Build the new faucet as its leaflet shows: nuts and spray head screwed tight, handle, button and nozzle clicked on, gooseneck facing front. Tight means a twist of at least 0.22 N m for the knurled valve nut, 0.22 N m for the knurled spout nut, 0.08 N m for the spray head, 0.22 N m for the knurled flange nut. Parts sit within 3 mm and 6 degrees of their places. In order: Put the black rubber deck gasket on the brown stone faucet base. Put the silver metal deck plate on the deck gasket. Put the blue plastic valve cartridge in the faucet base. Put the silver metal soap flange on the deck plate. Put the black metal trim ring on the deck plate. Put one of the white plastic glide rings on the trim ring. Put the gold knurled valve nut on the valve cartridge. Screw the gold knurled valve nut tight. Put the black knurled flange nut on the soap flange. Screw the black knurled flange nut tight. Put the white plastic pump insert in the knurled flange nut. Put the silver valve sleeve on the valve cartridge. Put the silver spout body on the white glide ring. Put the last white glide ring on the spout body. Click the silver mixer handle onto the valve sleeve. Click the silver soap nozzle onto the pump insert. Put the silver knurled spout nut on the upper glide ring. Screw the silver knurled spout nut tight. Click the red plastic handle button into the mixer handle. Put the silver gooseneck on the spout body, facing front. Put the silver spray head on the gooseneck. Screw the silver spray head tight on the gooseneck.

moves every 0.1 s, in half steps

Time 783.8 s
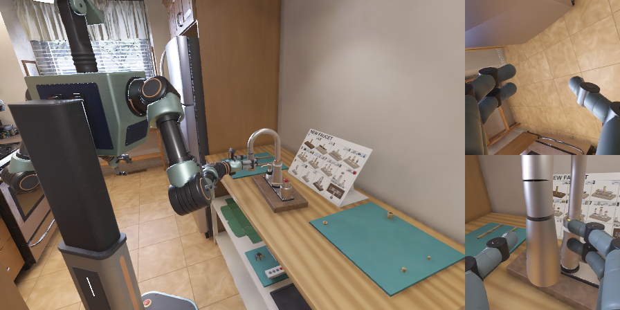C521 R518601503576505565565499424056t500463645i512536646m488536646e470577387 L337628553515574566489567427060t500539645i512462646m488462646e296585443

R494500507500552500500
R496500506502552499500
R498500505502552499500
R498500505500552500500
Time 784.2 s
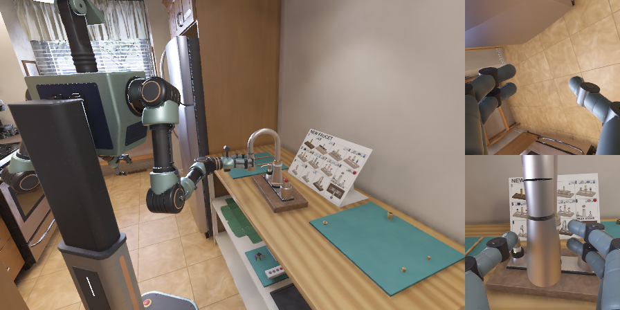C521 R517601504594504533533499406056t500463645i512536646m488536646e445591405 L337628554515574566489567427060t500539645i512462646m488462646e296585443

R498500505501554502500
R498500505501552502500
R499498507502552499500
R500498506502554499500
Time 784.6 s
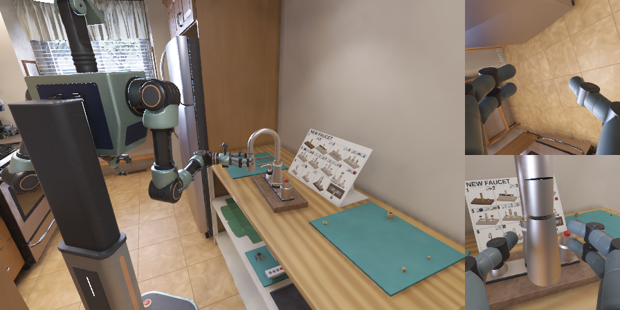C521 R517601505600504495495500400056t500463645i512536646m488536646e438595428 L337628554515574565489567427060t500539645i512462646m488462646e296585443

R502498506501552502500
R502498506501552502500
R502498504503548501500
R501496502503544501500
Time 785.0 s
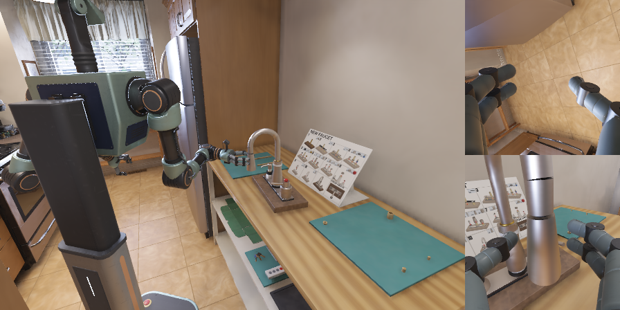C521 R517601505593504464464501407056t500463645i512536646m488536646e444594449 L337629554515574565489567427060t500539645i512462646m488462646e295585443

R502496499501532502500
R502498499
R501498497500504500500
hold
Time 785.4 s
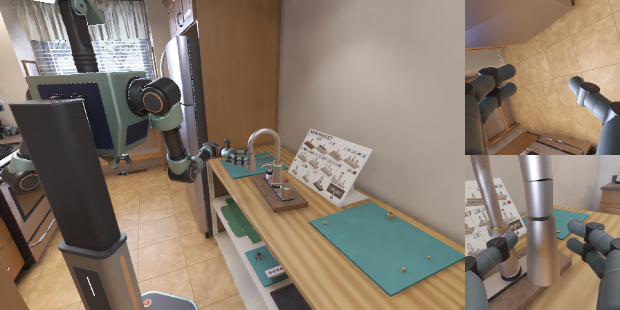C521 R517601505587505451451501413056t500463645i512536646m488536646e447592457 L337628554515574565489567427060t500539645i512462646m488462646e295585443

hold
R501500497t500505500i500495500m500495500
R504500498
hold
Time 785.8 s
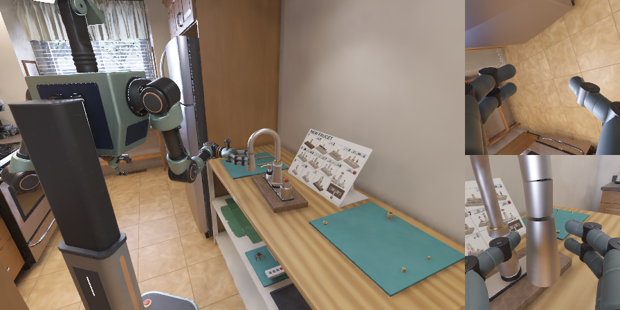C521 R517601505587505451451501413048t500467645i512532646m488532646e448592457 L337628554515574565489567427060t500539645i512462646m488462646e295585443

Rt500504500i500495500m500495500
Rt500504500i500495500m500495500
Rt500504500
Rt500504500i500495500m500496500
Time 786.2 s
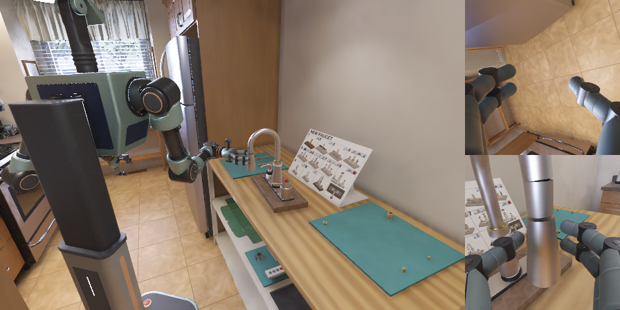C521 R518601505587505451451501413039t500471645i512527646m488528646e448592457 L337628554515574566489567427060t500539645i512462646m488462646e295585443

Rt500504500i500495500m500496500
Rt500504500m500496500
Rt500504500i500496500m500496500
Rt500499500i500496500m500501500
Ri500495500m500501500
Rt500505499i500497499m500496499
Rt500515496i500491497m500489497
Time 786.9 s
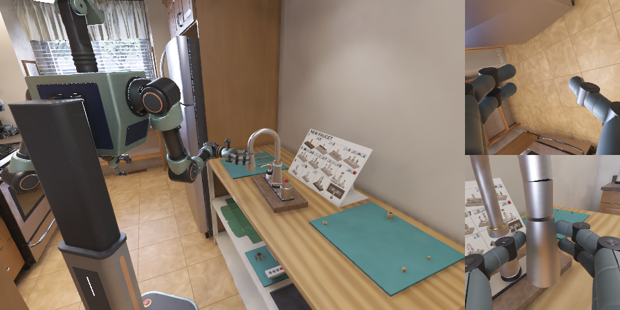C521 R517601505587505451451501413033t500473645i512522647m488525646e448592457 L337628554515574565489567427060t500539645i512462646m488462646e295585443

R500500496500490500500t500523492i500485494m500482495
R500500494500480500500t500524490i500483493m500482494
R499500492500470500500t500523491i500482493m500481494
R499500492500464500500
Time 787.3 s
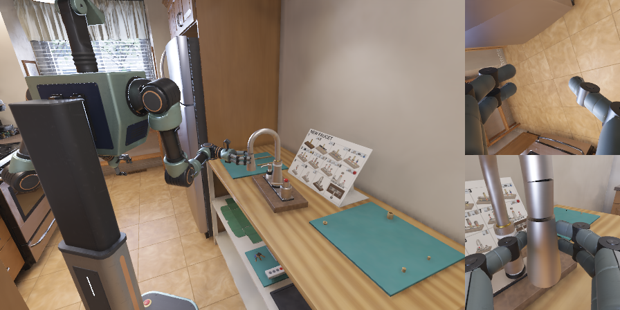C521 R518601505592505462462501407029t500476645i512521646m488524646e444594450 L337629554515574565489567427060t500539645i512462646m488462646e295585443

R498500490500460500500i500482494
R499500492500460500500
R497500493499460498500
R497500493497460499500
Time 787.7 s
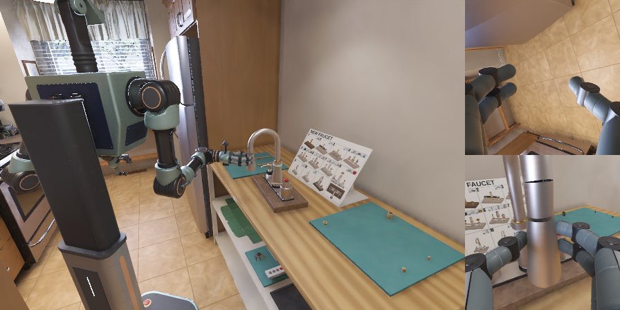C521 R517601505599505490490501401029t500476645i512521646m488523646e439595434 L337628554515574566489567427060t500539645i512462646m488462646e295585443

R500500494497460499500
R500500494500460500500
R501500493500460500500
R503500492500462500500
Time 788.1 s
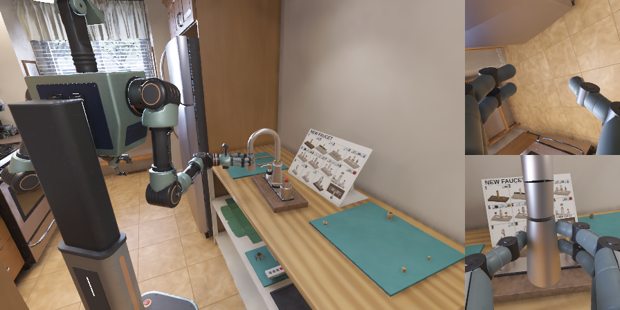C521 R517601504598505518518500402029t500476645i512521646m488523646e440594417 L337628554515574566489567427060t500539645i512462646m488462646e295585443

R502500495500470500500
R501500497500480500500
R501500497499486498500
R501500497499486498500
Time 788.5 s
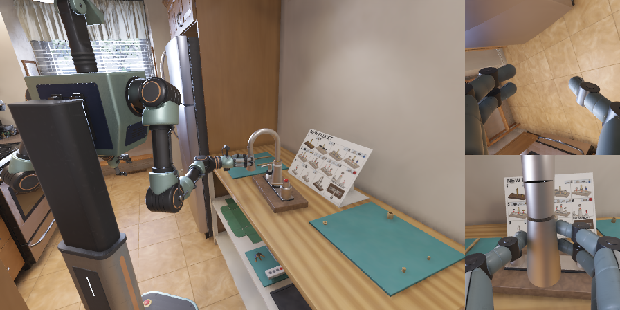C521 R517601504594504534534499406029t500476645i512521646m488523646e444592407 L337628553515574566489567427060t500539645i512462646m488462646e295585443

R501500497500488500500
R503500497500486500500
R503500497500476500500
R505500496500466500500
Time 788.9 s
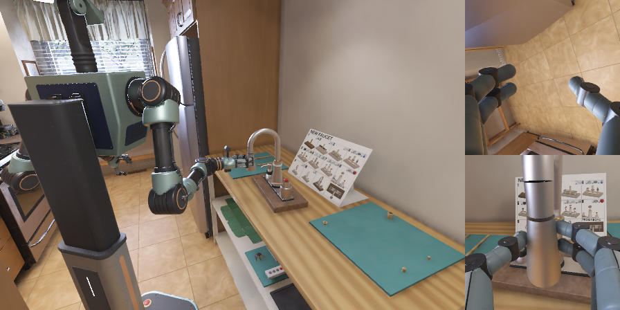C521 R518601504589504546546499411029t500476645i512521646m488523646e450589400 L337628554515574565489567427060t500539645i512462646m488462646e295585443

R504500494500462500500
R504500494500462500500
R507500495499460498500
R505500496499460498500
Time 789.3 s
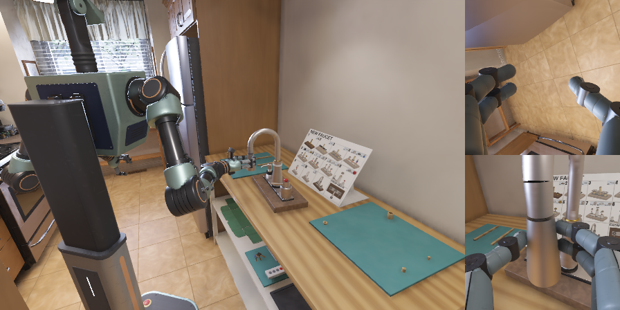C521 R518601503575504566566499425029t500476645i512521646m488523646e469578387 L337628553515574566489567427060t500539645i512462646m488462646e295585443

R505500496498460501500
R507500495498460501500
R507500495500462500500
R506500498499462498500
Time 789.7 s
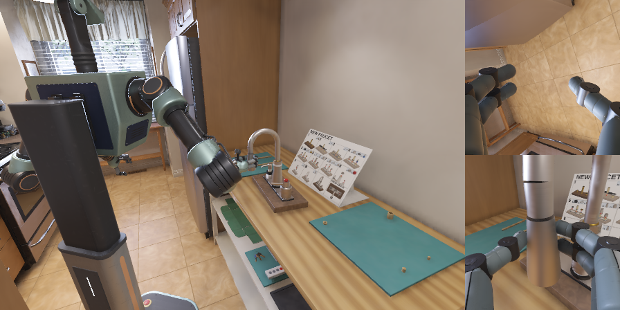C521 R518601503550505587587498450029t500476645i512521646m488523646e493558384 L337628553515574566489567427060t500539645i512462646m488462646e295585443

R506500498499462498500
R506500498500460500500
R506500498500462500500
R506500498499460498500
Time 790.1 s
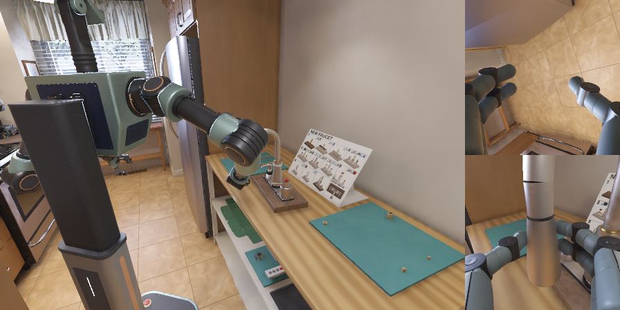C521 R519601503524505597597498476029t500476645i512521646m488523646e510540392 L337628553515574566489567427060t500539645i512462646m488462646e295585443

R504500500499460498500
R504500500500460500500
R504500500500462500500
R504498500499460498500
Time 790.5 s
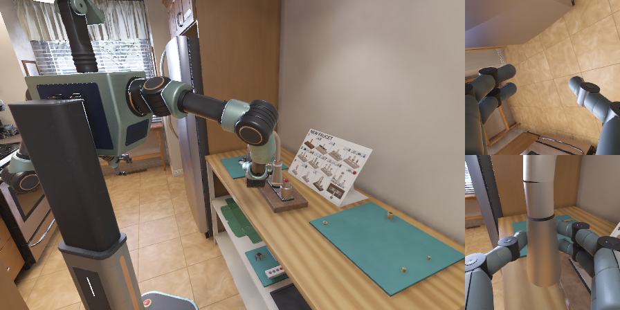C521 R519601503495506600600498505029t500476645i512521646m488523646e517532401 L337628553515574566489567427060t500539645i512462646m488462646e295585443

R504498500499460498500
R504498500500460500500
R504498500500462500500
R503500501499462498500
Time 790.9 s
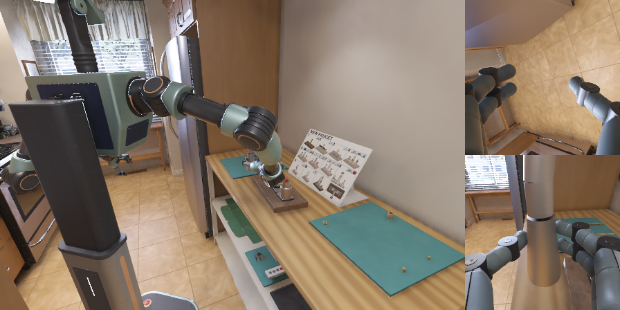C521 R520601503467506594594497533029t500476645i512521646m488523646e516538400 L337628553515574566489567427060t500539645i512462646m488462646e295585443

R503500501499462498500
R503500501500460500500
R502500504500460500500
R502500504497460499500
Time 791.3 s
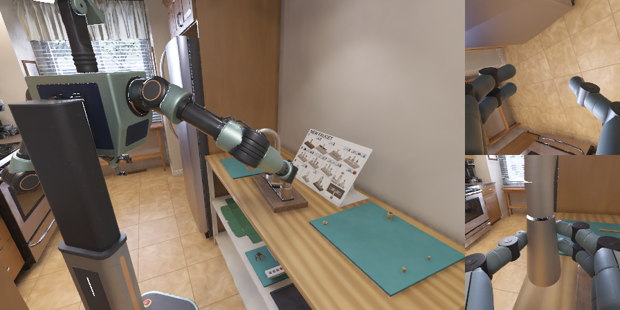C521 R520601503442506582582497558029t500476645i512521646m488523646e511552405 L337628553515574566489567427060t500539645i512462646m488462646e295585443

R502500504497466499500
R499500503499474498500
R498500501500486500500
hold
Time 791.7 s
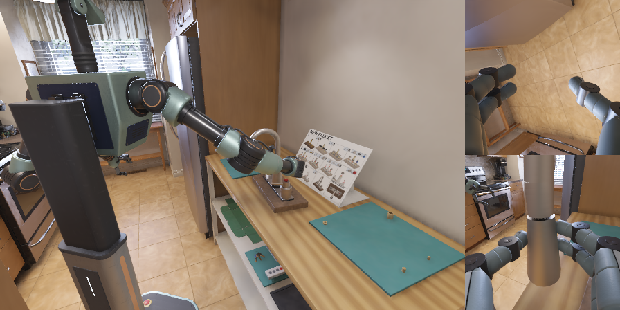C521 R520601504428507569569497572029t500476645i512521646m488523646e510561416 L337628554515574566489567427060t500539645i512462646m488462646e295585443

hold
R497498499500500500500
hold
R497498499
hold
Rt500519493i500485495m500484495
Rt500508497i500494498m500493498
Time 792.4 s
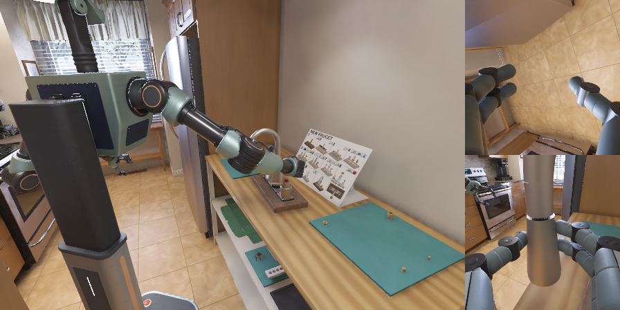C521 R521601504428507569569498573030t500475645i512521646m488524646e510561416 L337628554515574566489567427060t500539645i512462646m488462646e295585443

Rt500499500i500501500m500501500
Rt500498500i500502500m500502500
Rt500497500i500503500m500503500
Rt500497500i500504500m500504500
Rt500489500i500512500m500511500
Ri500512500m500509500
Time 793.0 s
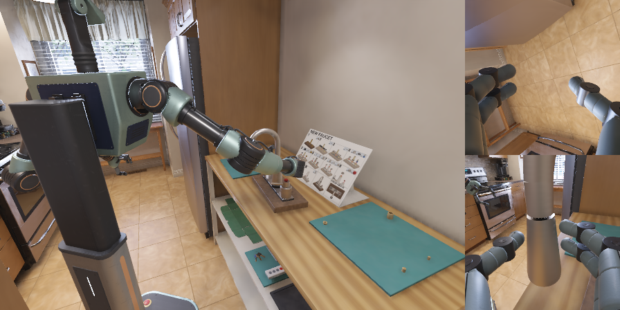C521 R520601504428507569569498573045t500468645i512529647m488531646e510561416 L337628554515574566489567427060t500539645i512462646m488462646e295585443

Rm500507500
hold
hold
R497498497501510497500
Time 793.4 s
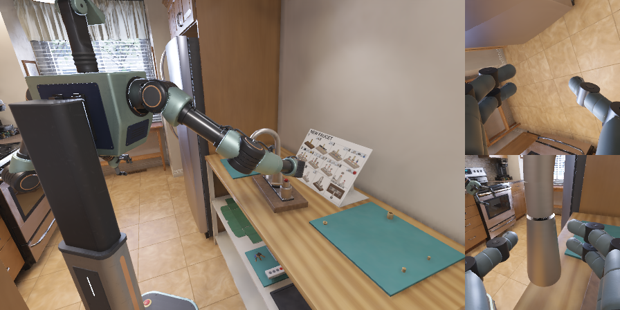C521 R520601504428507569569498573055t500463645i512536646m488535646e510561416 L337628554515574566489567427060t500539645i512462646m488462646e295585443

R494498496501524497500
R492498492502536499500
R492496490503544501500
R492498492501544502500
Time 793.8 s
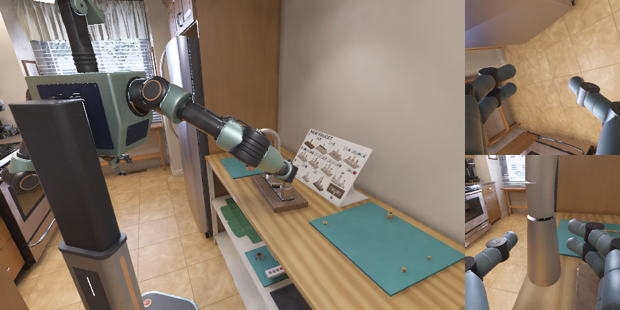C521 R520600503449506586586497551056t500463645i512536646m488536646e512550404 L337628553515574566489567427060t500539645i512462646m488462646e295585443

R492500497500544500500
R493500499500542500500
R493498499501542502500
R493498499503542501500
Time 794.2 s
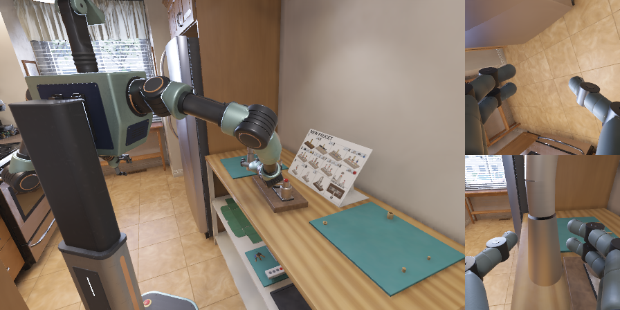C521 R519601503477506597597498524056t500463645i512536646m488536646e517535401 L337628554515574566489567427060t500539645i512462646m488462646e295585443

R493498499502544499500
R495498498502548499500
R492498497500552500500
R493498499502554499500
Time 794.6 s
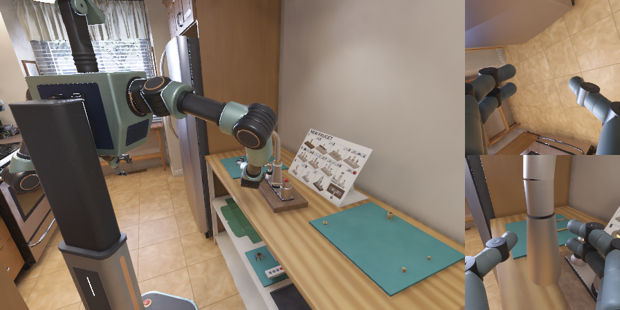C521 R519601503511506599599497489056t500463645i512536646m488536646e516534398 L337628554515574566489567427060t500539645i512462646m488462646e295585443

R493498499502554499500
R491496499502554499500
R489496500500552500500
R491498504500550500500
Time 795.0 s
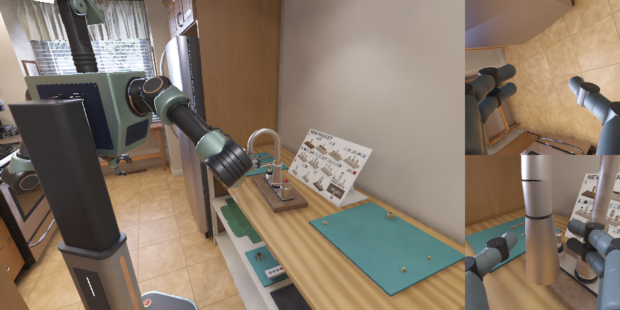C521 R518601503544505590590498456056t500463645i512536646m488536646e497554385 L337628553515574566489567427060t500539645i512462646m488462646e295585443

R493498505500550500500
R493500505500552500500
R493500505500552500500
R493500505500554500500
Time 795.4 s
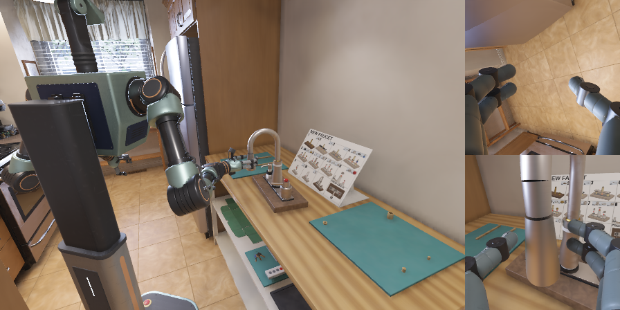C521 R518601503577504564564499423056t500463645i512536646m488536646e468578388 L337628553515574566489567427060t500539645i512462646m488462646e296585443

R493500505500552500500
R496500506500552500500
R496500506500552500500
R498500505502552499500
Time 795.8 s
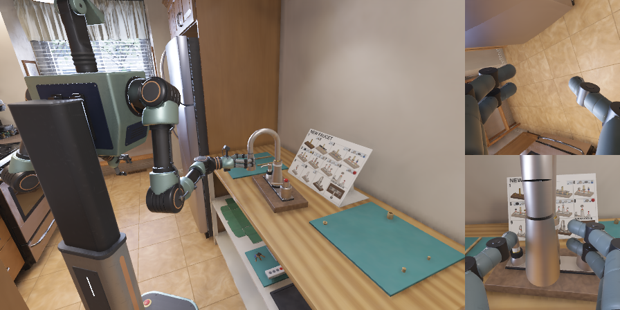C521 R517601504595504531531499405056t500463645i512536646m488536646e445591406 L337628554515574566489567427060t500539645i512462646m488462646e296585443

R498500505503554501500
R498498505501554502500
R499498507501552502500
R500498506502552499500
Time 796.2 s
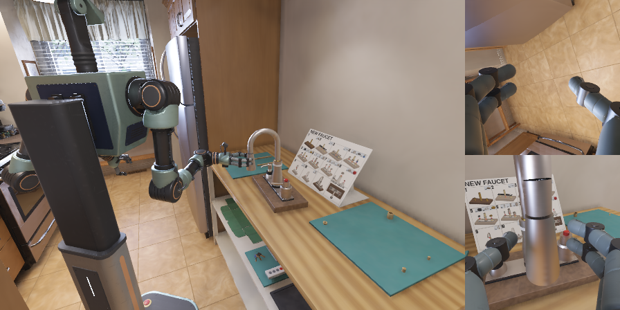C521 R517601505600505494494500400056t500463645i512536646m488536646e438595429 L337628554515574565489567427060t500539645i512462646m488462646e296585443

R502498506502554499500
R502500504501552502500
R503498503501548502500
R503498501503540501500
